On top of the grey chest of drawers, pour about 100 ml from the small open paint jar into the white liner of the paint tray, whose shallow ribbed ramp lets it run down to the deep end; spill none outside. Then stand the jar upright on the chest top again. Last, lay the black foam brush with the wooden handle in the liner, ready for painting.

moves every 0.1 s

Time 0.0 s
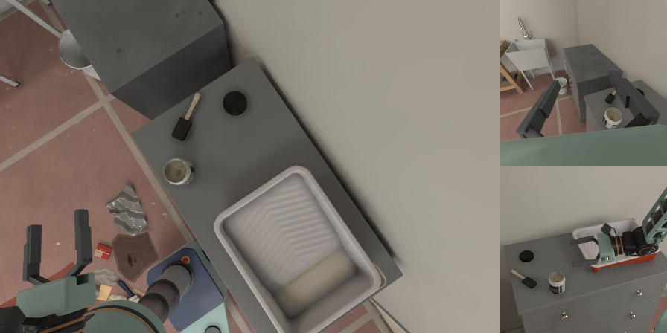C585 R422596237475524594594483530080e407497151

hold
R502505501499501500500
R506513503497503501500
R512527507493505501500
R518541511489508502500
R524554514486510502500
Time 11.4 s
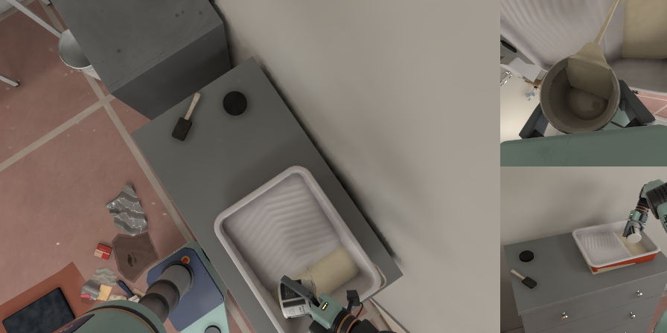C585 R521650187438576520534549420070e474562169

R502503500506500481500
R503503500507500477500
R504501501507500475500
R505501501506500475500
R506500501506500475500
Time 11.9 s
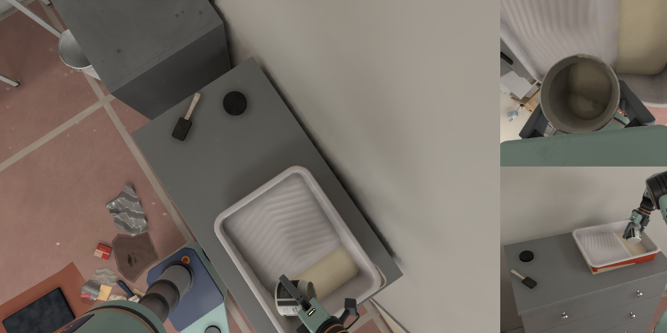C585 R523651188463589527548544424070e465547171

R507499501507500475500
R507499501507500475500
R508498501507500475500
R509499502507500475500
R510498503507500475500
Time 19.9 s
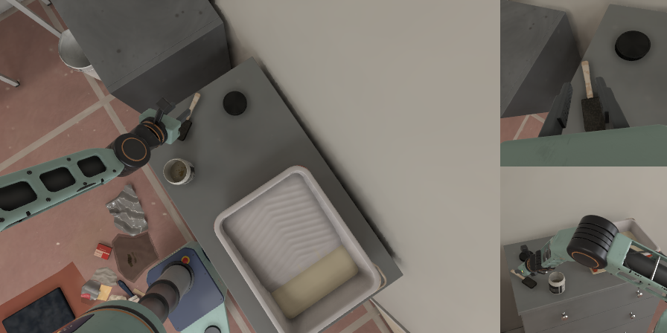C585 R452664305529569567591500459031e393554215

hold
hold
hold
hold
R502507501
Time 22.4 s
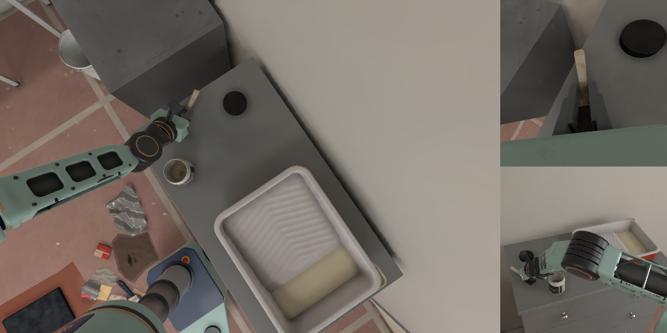C585 R455673309530568567591500459014e393565219

R500448500
R500456500
R500467500
R501480499
hold
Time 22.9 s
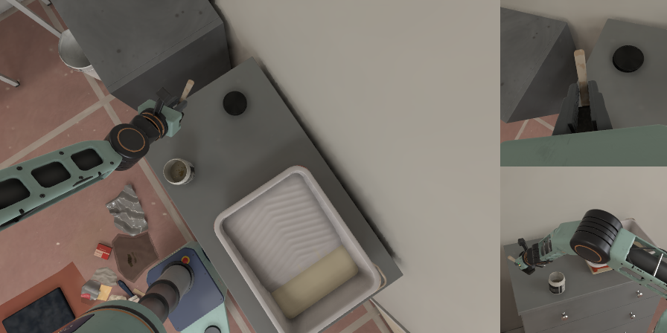C585 R455657309530568567591500459014e396551214

hold
hold
hold
R505498493500499500500
R510497486500497500500
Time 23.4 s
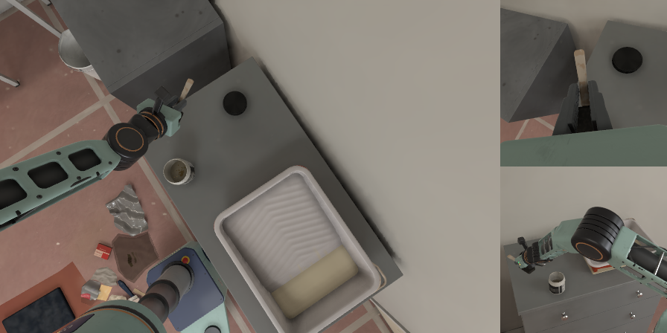C585 R455656309530568567591500460014e396550213

R520495474501494501500
R527493465501491501500
R534491456502489501500
R538491450502488501500
R541491446502487501500
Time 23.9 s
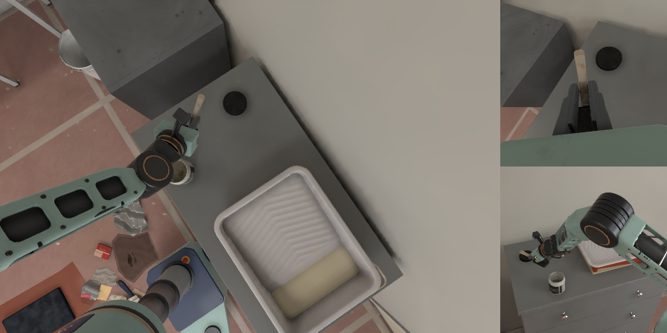C585 R466653295522567571595501470014e406544209

R542491445502486501500
R542492444502486501500
R541493443502486501500
R542495443502486501500
R542496443502486501500
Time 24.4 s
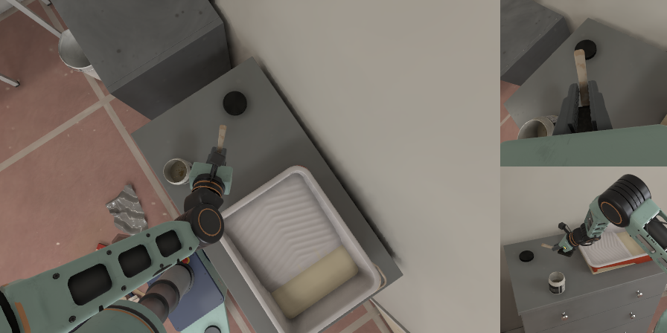C585 R482650273508565576599502488014e423539200

R542499443502486501500
R542501443502486501500
R542503443503486501500
R542504443503487501500e546518481
R542506443503487500500
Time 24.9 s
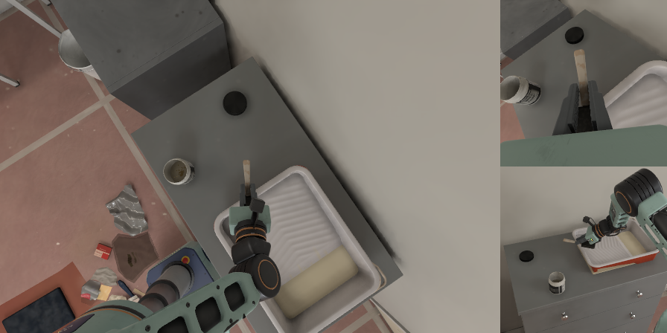C585 R499651251493562578600503507014e442543192

R541508443502487500500
R542509442502486500500
R541510443502486501500
R539513446502487501500
R534518452502489501500e539537476
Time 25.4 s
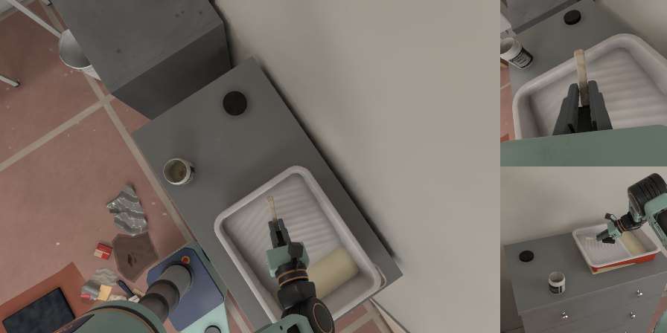C585 R515654229478560577597503525014e460553183

R524526465
R514533479501496500500
R506533490
R502527497
R502521497
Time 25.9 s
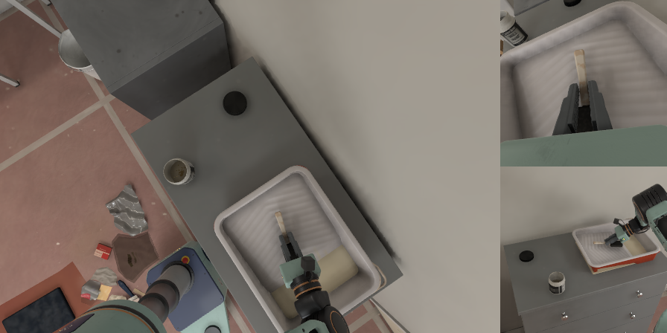C585 R521666221472559576595503532014e469566178

R501516499
R501511499
hold
R502502497500500500500
R500500500
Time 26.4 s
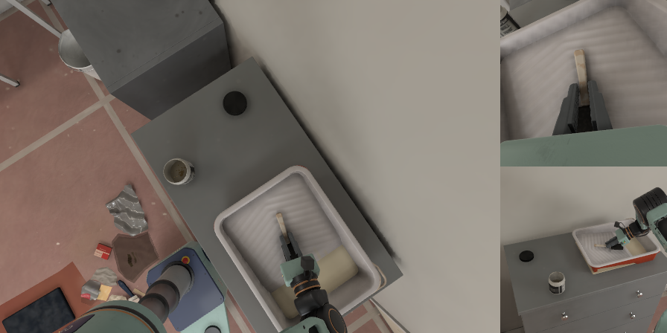C585 R522670219473559576595503531014e471569178

R498499502
R498499502
R499499502500500500515
R499500501500500500510
hold
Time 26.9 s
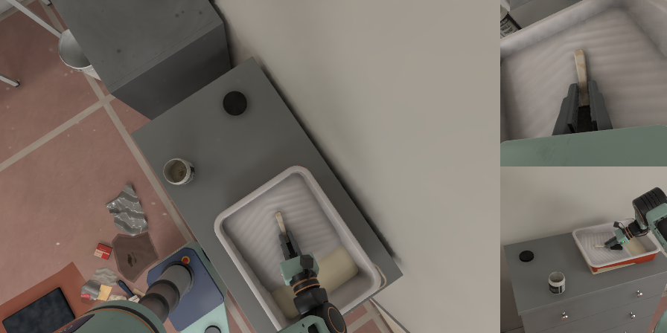C585 R522670220473559576595503532020e470569178

hold
hold
hold
R501498499
R501491499
